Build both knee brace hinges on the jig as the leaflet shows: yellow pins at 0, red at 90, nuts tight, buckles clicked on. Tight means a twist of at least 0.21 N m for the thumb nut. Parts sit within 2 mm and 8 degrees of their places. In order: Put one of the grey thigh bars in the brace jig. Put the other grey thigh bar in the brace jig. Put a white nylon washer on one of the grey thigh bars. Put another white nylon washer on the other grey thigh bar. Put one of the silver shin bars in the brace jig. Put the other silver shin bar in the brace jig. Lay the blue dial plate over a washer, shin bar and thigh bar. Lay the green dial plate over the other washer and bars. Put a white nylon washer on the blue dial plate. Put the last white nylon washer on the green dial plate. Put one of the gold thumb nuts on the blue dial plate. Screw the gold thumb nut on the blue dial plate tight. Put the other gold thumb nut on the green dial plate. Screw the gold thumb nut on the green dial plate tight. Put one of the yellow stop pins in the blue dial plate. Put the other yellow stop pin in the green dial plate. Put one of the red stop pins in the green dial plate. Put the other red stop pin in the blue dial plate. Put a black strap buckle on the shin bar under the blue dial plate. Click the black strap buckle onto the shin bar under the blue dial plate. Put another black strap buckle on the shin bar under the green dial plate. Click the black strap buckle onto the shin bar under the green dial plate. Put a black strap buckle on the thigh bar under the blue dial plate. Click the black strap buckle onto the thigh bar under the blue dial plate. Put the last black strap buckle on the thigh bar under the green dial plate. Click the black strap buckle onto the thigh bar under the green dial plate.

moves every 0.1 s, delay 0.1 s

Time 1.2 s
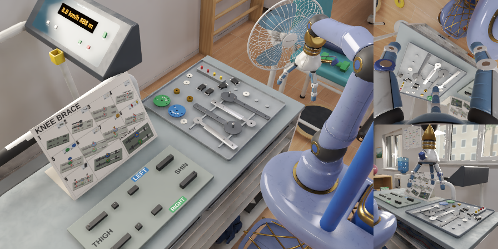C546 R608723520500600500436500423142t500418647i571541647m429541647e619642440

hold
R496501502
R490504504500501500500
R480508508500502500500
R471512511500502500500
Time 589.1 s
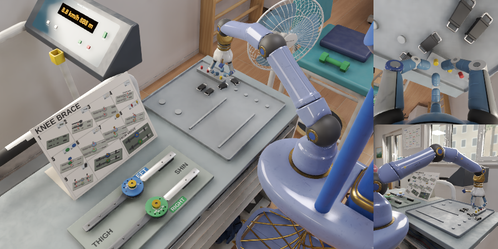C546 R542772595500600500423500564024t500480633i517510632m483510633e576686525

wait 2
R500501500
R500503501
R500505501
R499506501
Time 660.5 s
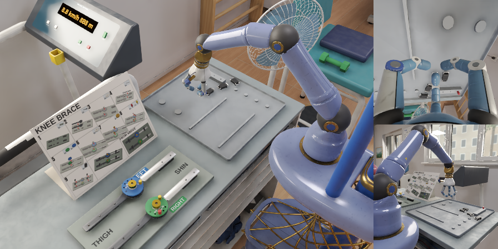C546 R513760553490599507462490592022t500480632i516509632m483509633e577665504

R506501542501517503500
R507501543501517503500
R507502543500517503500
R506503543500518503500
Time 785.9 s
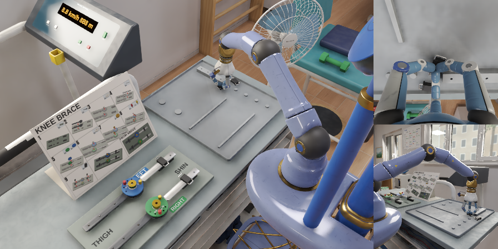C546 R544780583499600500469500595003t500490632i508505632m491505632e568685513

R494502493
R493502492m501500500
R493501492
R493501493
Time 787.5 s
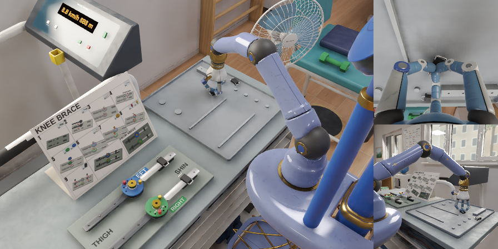C546 R534780573499600500469500595003t500491633i508505633m492505633e563680507

Rt500499500
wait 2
R500499500t500499501
R500497500
R500494500500501500500
R501492501500503500500t500500499m500500499
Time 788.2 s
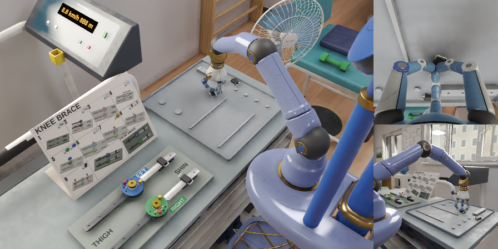C546 R534780573499600500469500595004t500490633i508505633m491505633e563680507

R504492503500506500500
R507493506500509500500
R509493508500513500500
R511495508500515500500
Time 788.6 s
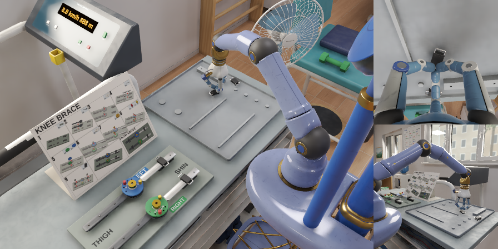C546 R536776574499600500480500598003t500490632i508505633m492505632e564679506

R512495508500516499500
R512495509500517499500
R511496509500517500500
R512497510500517500500
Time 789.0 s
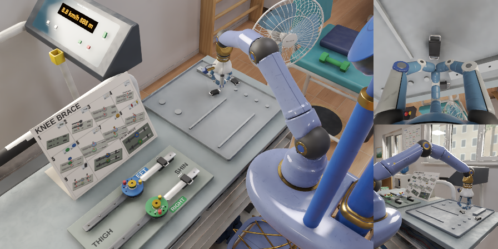C546 R541774578500600500505500600003t500490632i508505633m492505632e565679507

R512496509500517500500
R512497509500516500500
R512498509500516500500
R512499509500517500500
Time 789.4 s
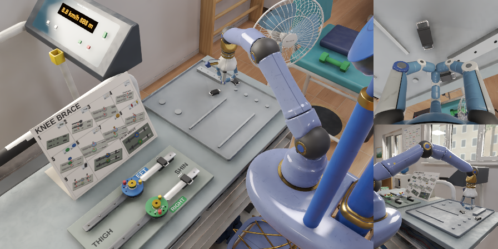C546 R546773582500600500530500596003t500490632i508505633m492505632e566681509

R512500509500517500500
R512501509500517500500
R512501509500517500500
R512502508501517500500
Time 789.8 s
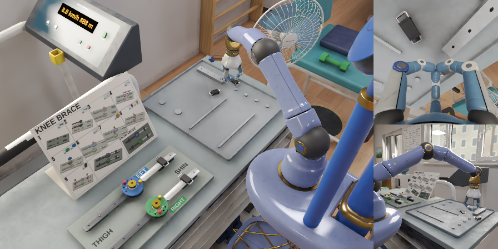C546 R551773585500600499553501585003t500490632i508505633m492505632e567683511

R511502509501516500500
R511501509500516500500
R511501509500516500500
R510501507500515500500
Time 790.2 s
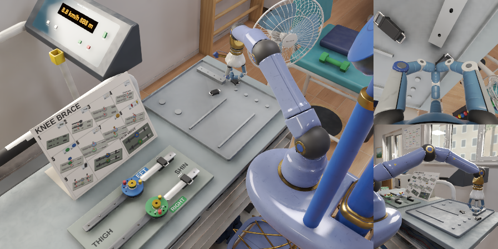C546 R556774589500600500573500569003t500490632i508505633m492505632e568686514

R507502505500511500500
R504501504500507500500
R502500502500504500500
hold
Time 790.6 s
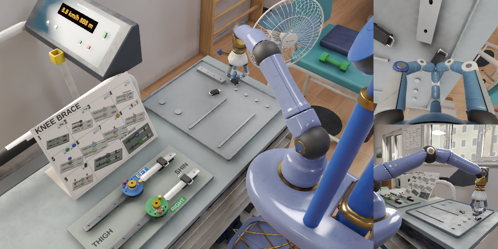C546 R559774591500600500582501557003t500490632i508505633m492505632e569688515

hold
hold
R501502501
R501504501
R501506501
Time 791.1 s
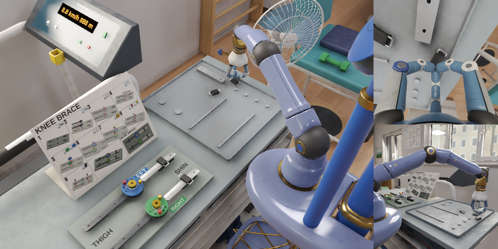C546 R559775591500600500583500556003t500490632i508505633m492505632e569688516

R500506501
R500506501
R500505501
R500505501
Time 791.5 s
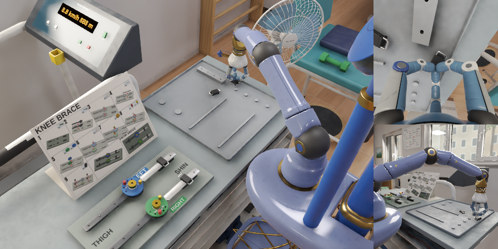C546 R559778592500600500583500556003t500490632i508505633m492505632e569690516

R500505501
R501505501
R501506500
R500506500
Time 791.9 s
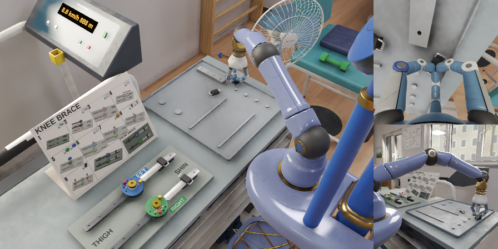C546 R559780592500600500583500556003t500490632i508505633m492505632e569691517

R500504500
R500499500t500500501m500500501
hold
R500500500
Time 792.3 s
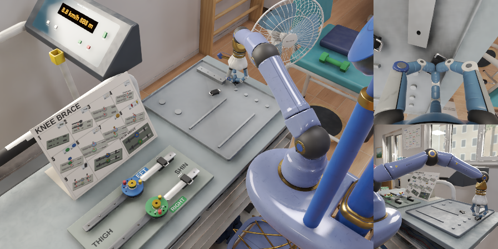C546 R559780592500600500583500556003t500490633i508505632m491505632e569691517

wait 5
R500501500m500501500
hold
R499501499
R498501498500498500500
R497501497500497500500
R496502496500496500500i500501500
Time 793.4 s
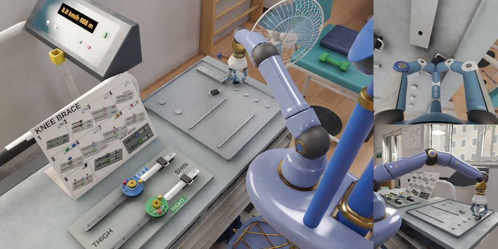C546 R559780592500600500582500558003t500491632i508505632m492505632e569691517

R496501495500494500500
R495501494500494500500
R495501494500494500500i501500501m499499501
R495501494500494500500
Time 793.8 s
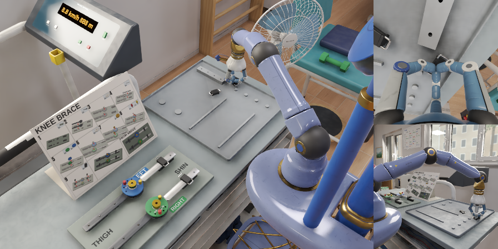C546 R557781590500600500577500564003t500491632i508505632m492505632e568689516

R494501495500494500500
R494501495500494500500m499500501
R496501495500494500500
R497501496499496500500i501499501m498500501
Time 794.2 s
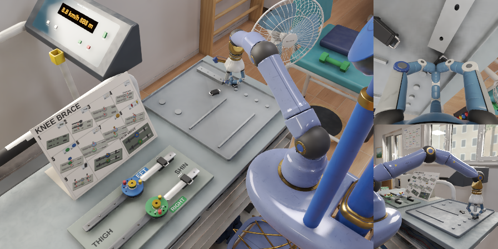C546 R555781588500600500571500571003t500491632i508505632m492505632e567688514

R498501497499498500500
R499502499500499500500
Rt500499501
hold
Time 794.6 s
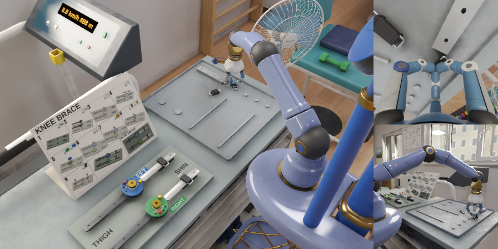C546 R554781587500600500568500573003t500491632i508504632m491505632e567687514

hold
R499499499
R499497499t500496500i504502501m496502501
R500495500t500493500i507504500m495503500
R501494501t500498500i502502500m499501500
R502495502t500495500i504503500m496503500
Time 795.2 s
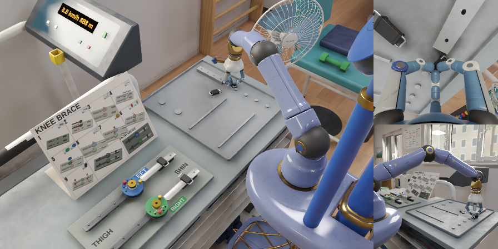C546 R554779587500600500568500573010t500487633i511506633m488506633e567686513

R502497502t500498500i502501500m498502500
R502498502t500492500i507504500m493504500
R502499502t500488501i510506500m490506500
R502500502t500489500i510506500m490506500
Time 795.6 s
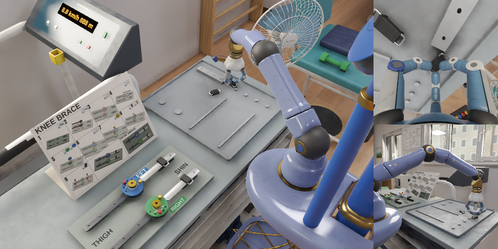C546 R555778588500600500568500573019t500482633i515509633m485509633e568686514

hold
hold
hold
R500500500
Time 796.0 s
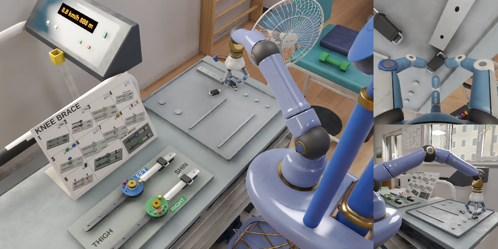C546 R556778588500600500568500573042t500471633i525514633m475514633e568687514

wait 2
R501501501500502500500
R501502501500505500500
R502504502500507500500
R502504502500508500500
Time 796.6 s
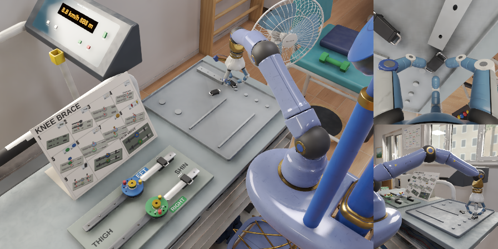C546 R556779589500600500571500570042t500471633i525515633m475514633e568687514

R502505502500507500500
R502505501500505500500
R501505501
R501505500500501500500
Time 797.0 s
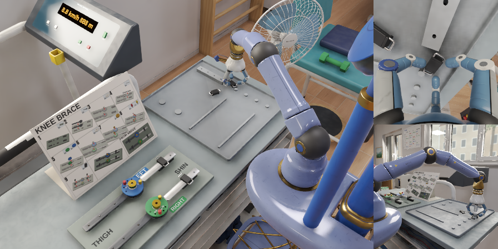C546 R556781589500600500578500563042t500471633i525515633m475514633e568689515

R500505500
R500504500
R499503500
R499502500
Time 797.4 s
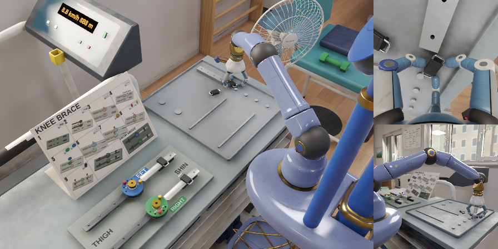C546 R557783589500600500578500562042t500471633i525515633m475514633e568690516

hold
hold
Rt500502500i499500500m501499500
R501500500t500504499i498499499m502499499
Rt500505498i495497497m505497497
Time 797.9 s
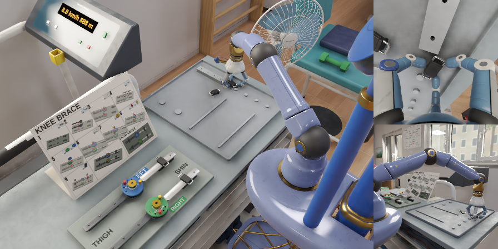C546 R556784589500600500578500562041t500472633i525515633m475514633e568690516

Rt500505500i496497500m505497500
R500500500i497498501
Rt500499500i500500501m500500501
Rt500501498i497498497m502498497
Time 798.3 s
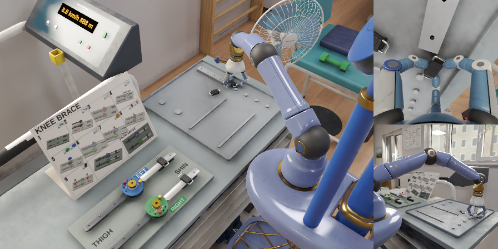C546 R557784589500600500578500562033t500476633i522513633m479513633e568690516

Rt500503497i495497496m505497496
hold
R500500500t500505498m505497498
Rt500504499i496497499
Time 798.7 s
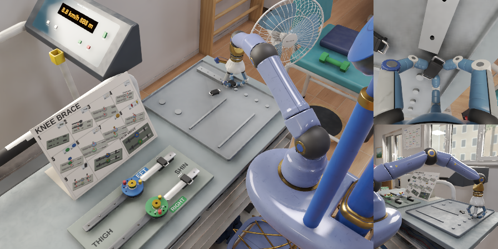C546 R557784589500600500578500562031t500476631i520512631m480512631e568690516

hold
Rm504496498
hold
hold
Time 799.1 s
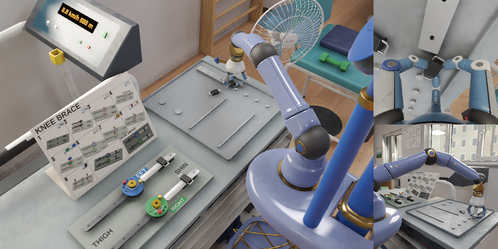C546 R557784589500600500578500562031t500476632i520512632m480512631e568691516

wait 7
Ri497496498m503496498
hold
hold
R500499500
R500497501
R500495500
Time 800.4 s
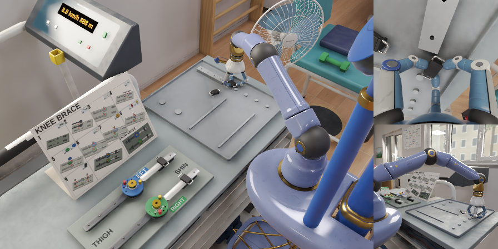C546 R556784590500600500578500562031t500476632i520512632m480511631e568691516

R500493499
R500492499
R500491499
R499489497
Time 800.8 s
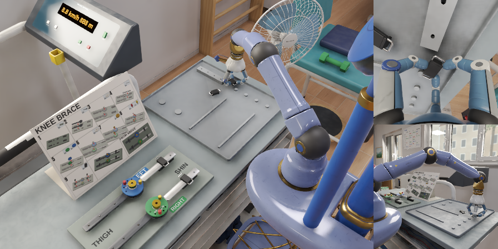C546 R557781589500600500578500562031t500476632i520511632m480511631e568689515

R499486496
R498483494
R498482491
R497483488500498500500
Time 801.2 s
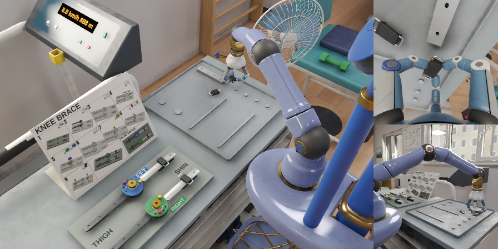C546 R556774587500600500578500562031t500476632i520511632m480511631e568685513

R495485486500495500500
R493488484499491500500
R491491481499488499500
R489494478500486499500
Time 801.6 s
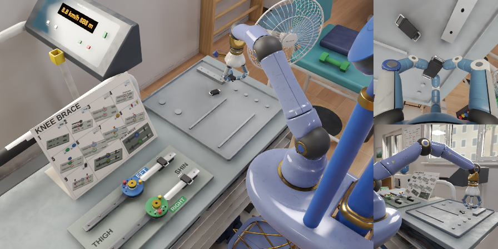C546 R554768581500600500572500570031t500476632i520511632m480511631e567678508

R488496476500484500500
R488496477500484500500t500505498i498496498m502495499
R488495477499484500500
R488494476499483500500
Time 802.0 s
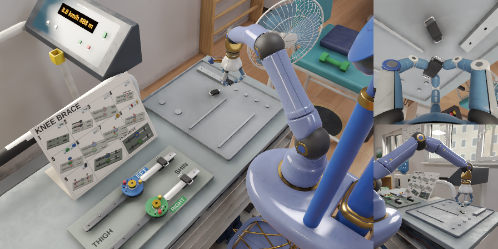C546 R548766571500600501553500585031t500476632i520511632m480511632e566670500

R488495477499483500500
R487496477500483500500
R487496477500483500500
R487495476499483500500
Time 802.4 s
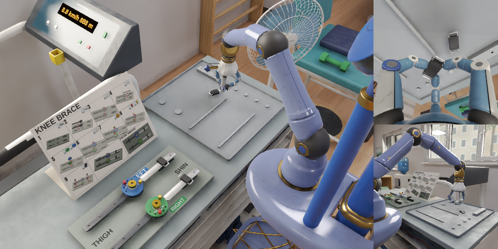C546 R543764561500600501529499596031t500476632i520511631m480511632e567665494

R488495477499484500500
R487496477500484500500
R487495477500483500500
R487495478499484500500
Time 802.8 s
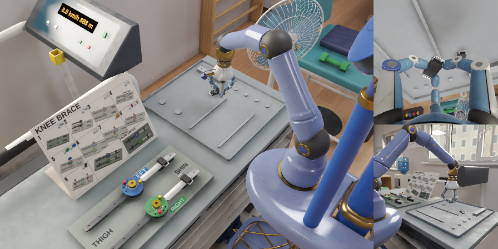C546 R538762551500600501504499600031t500476632i520511631m480511632e568660488

R489495481499486500500
R491497485499489500500
R494498490500493500500
R497499495500496500500
